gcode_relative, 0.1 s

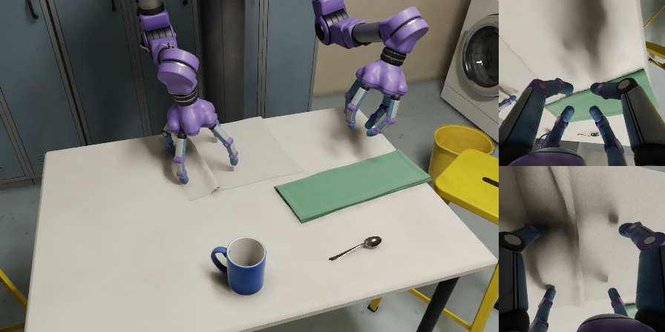R 415 -192 28, 0 15 -99, 67 73 11, 180, tips 0 -100 179, 99 0 179, 0 99 179, -99 0 179. L 525 238 106, 6 -32 -95, -27 91 -33, 52, tips 0 36 179, 35 0 179, 0 -35 179, -35 0 179. Camera 1371 -391 769, -73 26 -63, 33 94 1

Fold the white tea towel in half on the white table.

T2 G91 G1 X0.0 Y0.0 Z0.0 A0.0 B0.0 C0.0 S52.0
